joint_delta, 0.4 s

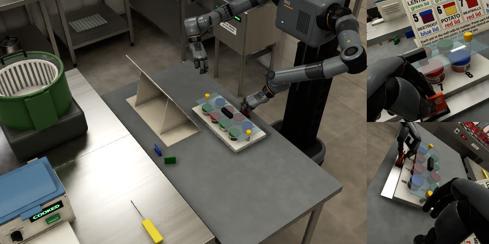R joints 25 47 -17 108 77 -80 -33, 556 -197 153, 0 0 -100, 36 93 0, 41, tips 17 18 123, 26 75 124, 6 75 124, -13 40 66. L joints 71 68 -95 115 -156 32 -74, 505 89 56, 5 -39 -92, -99 7 -8, 0, tips 16 -39 124, 24 -55 125, 6 -54 125, -14 -43 56. Torso joints 731. Base. Camera 1578 1130 1349, -41 -60 -68, -81 58 -3

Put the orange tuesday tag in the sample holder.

R500500500499500500500501t500500500i500500500m500501500r500500499 L493498502497493500503500t502485494i499509496m500508496r500500500
